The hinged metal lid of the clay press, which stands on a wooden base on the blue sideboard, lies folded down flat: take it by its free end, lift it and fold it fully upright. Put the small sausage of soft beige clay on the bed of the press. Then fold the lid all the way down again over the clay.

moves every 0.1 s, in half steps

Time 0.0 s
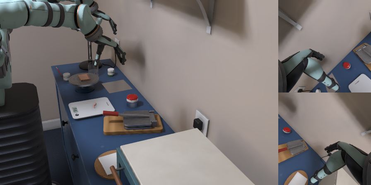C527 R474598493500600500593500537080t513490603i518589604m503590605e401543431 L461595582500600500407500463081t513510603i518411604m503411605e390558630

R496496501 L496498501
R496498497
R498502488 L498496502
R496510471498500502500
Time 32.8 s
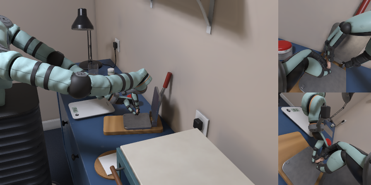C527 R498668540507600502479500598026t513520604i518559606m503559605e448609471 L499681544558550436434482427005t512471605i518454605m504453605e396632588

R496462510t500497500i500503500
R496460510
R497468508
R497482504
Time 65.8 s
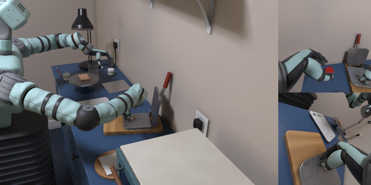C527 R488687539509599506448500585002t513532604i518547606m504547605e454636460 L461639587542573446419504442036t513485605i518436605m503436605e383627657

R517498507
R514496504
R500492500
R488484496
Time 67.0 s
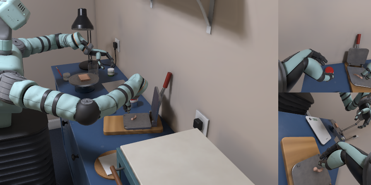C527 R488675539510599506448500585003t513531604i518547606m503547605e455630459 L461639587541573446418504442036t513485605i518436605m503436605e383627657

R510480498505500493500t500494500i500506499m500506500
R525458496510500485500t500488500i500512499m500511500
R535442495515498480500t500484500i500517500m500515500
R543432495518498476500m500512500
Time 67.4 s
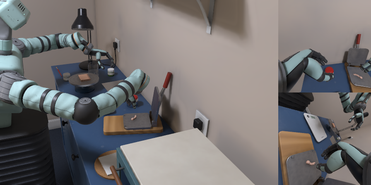C527 R495666538521597515447499585028t513519604i518560605m503560605e455628458 L461639587542573446418504442036t513485605i518436605m503436605e383627657

R550424494520498473500
R552422494521498471500
R552422494521500471500
R552422494523500471500
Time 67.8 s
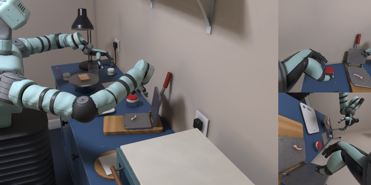C527 R508649537540587530446497584037t512515604i518564605m503565605e454625456 L461639587541573446418504442036t513485605i518436605m503436605e383627657

R552422494523498471500
R552424494521498471500e504490511
R549428496520500473500e506488513
R543434497518500474500
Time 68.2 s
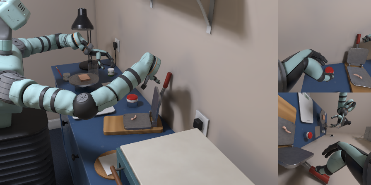C527 R520633536556571543444495582037t512514604i518564605m503565605e455623458 L461639587541573446418504442036t513485605i518436605m503436605e383627657

R533448497513500480500
R523462497510500485500
R510478500505500491500
hold
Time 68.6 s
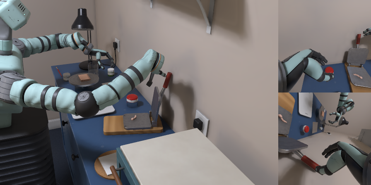C527 R525626536562563547443495582037t512514604i518564605m503565605e456622460 L461639587541573446418504442036t513485605i518436605m503436605e383627657

hold
R496498499
R498500502
R509508509
R520518517
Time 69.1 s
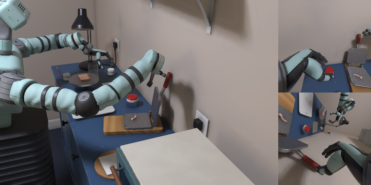C527 R526627537562563547443495582037t512514604i518564605m503565605e456623461 L461639587542573446419504442036t513485605i518436605m503436605e383627657

R525524522
R527526522t500503500i500497500m500498500
R523524520t500504500m500499500
R516518517t501516497i500490498m500496499
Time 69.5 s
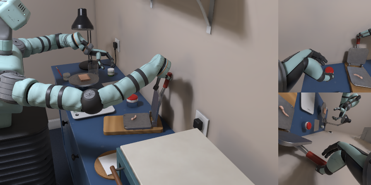C527 R532633542562563548443495582034t513516604i518562605m503563605e459624470 L461639587541573446418504442036t513485605i518436605m503436605e383627657

R507508509t500501500i500499500m500499500
Rt501510498i500493499m500496500
Rt500494501i500503501m500499501
Rt500498501i500499500
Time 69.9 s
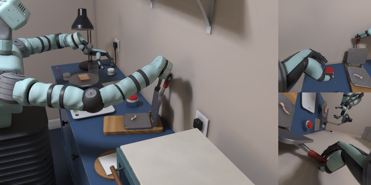C527 R533635543562563547443495582022t513523603i518557605m503560605e459625472 L461639587542573446418504442036t513485605i518436605m503436605e383627657

Rt500495501i500502500m500496500
Ri500501500m500495500
Rt500500501i500501500m500501500
Rt501514497i500492498m500498499
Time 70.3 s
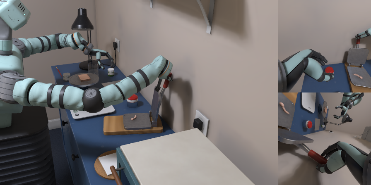C527 R533635543562563547443495582026t513519604i518559605m503557605e459625472 L461639588541573446419504442036t513485605i518436605m503436605e383627657

Rt500502500i500499500m500498500
Rt500504499i500499500m500498500
Rt501515495i500492498m500495499
R492496499t503527489i499484495m500492497
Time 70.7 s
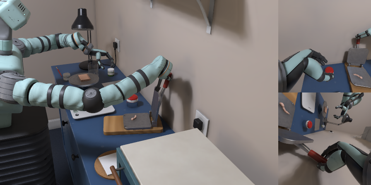C527 R534635543562563547443495582018t513525604i518556604m503556605e459625472 L461639587541573446418504442036t513485605i518436605m503436605e383627657

R474490498496496497500i499484495
R452486497492492497500t502523491m501492497
R430486495486488496500t501519493i500487496m501493497
R416488495481486493500t501515495i500490497m500495498e485486451
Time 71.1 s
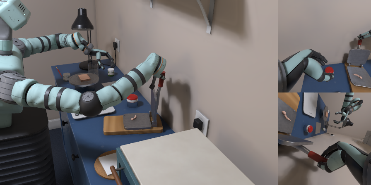C527 R524633542561564547439501579016t513526604i517555605m504555604e457625464 L461639587541573446418504442036t513485605i518436605m503436605e383627657

R412494494477486492500t501511497i500493498m500497499e483482453
R410502494475488492500t500508498i500495499m500498500e484480459
R412512496473490492500t499505499i500497499m500499500e485480465
R412518496471492491500t499504499i500498500
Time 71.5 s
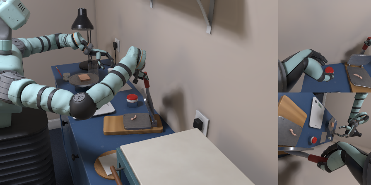C527 R505634540563567539434520572017t514526604i518555605m503555605e453620453 L461639587541573446418504442036t513485605i518436605m503436605e383627657

R413526499469494491500t499503500i500499500m500499500
R417534499469498489500
R423540500467502489500t499502500i500500499
R427544501468504487500t499501499m500501500
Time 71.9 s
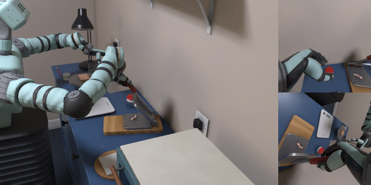C527 R488642539569569523436542564017t513525605i518556605m503555605e451616449 L461639587541573446418504442036t513485605i518436605m503436605e383628657

R433548502468506487500i500501500
R439552501470510487500t499500500
R445554502472514487500t499503499i500497500m500499500
R451556501472516486500t501508498i500494499m500497499
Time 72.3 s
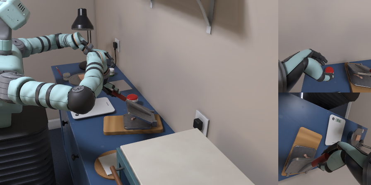C527 R475654538577564502446562556019t512525604i518558605m503556605e453615454 L461639587541573446418504442036t513485605i518436605m503436605e383627657

R457558501474516486500t501510497i500492498
R461558502476518486500t501508498
R467554501478520486500t500506498
R475548502482518487500t500505499i499493499
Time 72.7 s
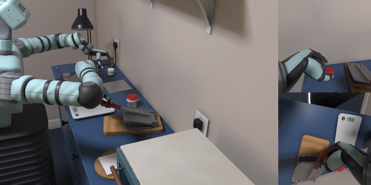C527 R468668538582553480462578550015t513528603i518557605m503554604e458617467 L461639588541573446419504442036t513485605i518436605m503436605e383627657

R479538503487516490500t500504499i499494499
R484532501489514492500t500503499i499495499m501500500
R488530500491512493500t500502500
R490530500493512493500t500501500i500496499m500501501
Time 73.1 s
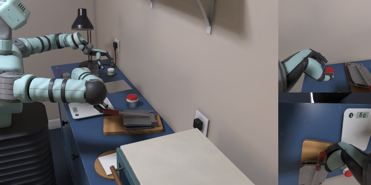C527 R465676538583544467473585546017t513526604i517557605m504554604e460619478 L461639588541573446419504442036t513485605i518436605m503436605e383627657

R490528500495508491500t500501500i500498500
R492524501497504491500
R496516499t502504499
Rt504507499
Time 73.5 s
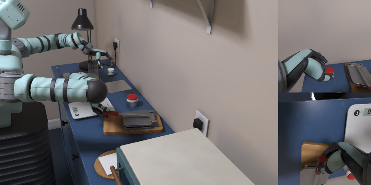C527 R463680538585538462481587544026t509516605i517555605m503555605e460622483 L461639588542573446419504442036t513485605i518436605m503436605e383628657

Rt505510499
Rt505513499
Rt505511498i500504500m500504500
R500492498501500506500t505505498i500509500m500509500
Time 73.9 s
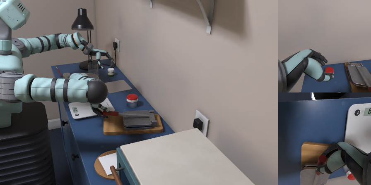C527 R464680538584538462480587544028t511516605i517557605m503557605e460622483 L461639588542573446418504442036t513485605i518436605m503436605e383628657

R500484498500500510500t505502498i500511500m500511500
R500486498t504500499
R496490499t501498499
R483486507t498495501
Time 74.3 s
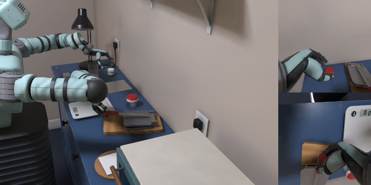C527 R463678538583542463477586545037t516516604i517566605m503566605e460620482 L461639588541573446418504442036t513485605i518436605m503436605e383627657

R466480513t497495501
R455472519
R450464521
R452456521
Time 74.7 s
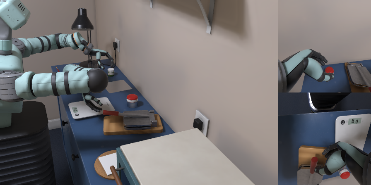C527 R454672543583541463477586545042t513512605i517566605m503567605e460614490 L461639588542573446418504442036t513485605i518436605m503436605e383627657

R459452518
R468458513
R476468508
R488480502
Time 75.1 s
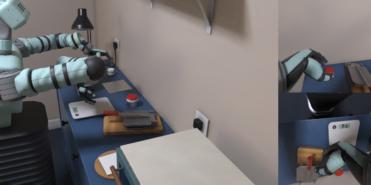C527 R448664545583542463477586545042t513512605i517566605m503567605e458604497 L461639588542573446418504442036t513485605i518436605m503436605e383627657

hold
hold
hold
R498498500
hold
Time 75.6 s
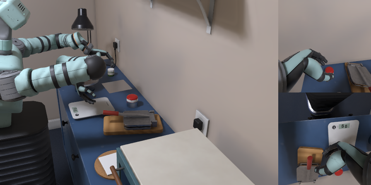C527 R447664545583542462477586545042t513512605i517566605m503567605e458604497 L461639588542573446418504442036t513485605i518436605m503436605e383627657

hold
hold
hold
hold
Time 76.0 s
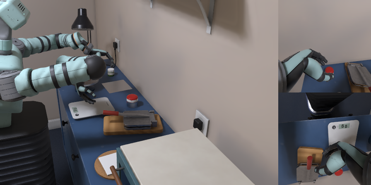C527 R447664546583542462477586545042t513512605i517566605m503567605e458604497 L461639588542573446418504442036t513485605i518436605m503436605e383627657

hold
hold
hold
hold
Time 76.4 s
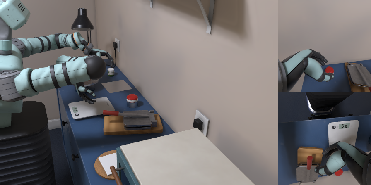C527 R447664546583542462477586545042t513512605i517566605m503567605e458604497 L461639588542573446418504442036t513485605i518436605m503436605e383627657

done
